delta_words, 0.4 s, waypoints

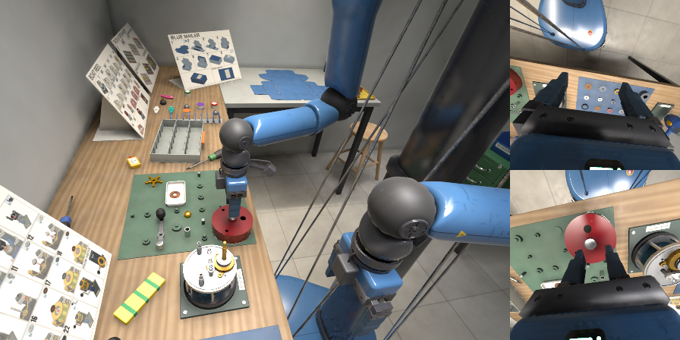R -11 543 536, 1 100 0, 21 0 -98, 38. L 202 453 244, 0 100 0, 21 0 -98, 94. Base. Camera 645, 6 61 79, 100 -9 0

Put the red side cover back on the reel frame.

R right 1 down 51 away 9 tipleft 1 L right 0 B500500500
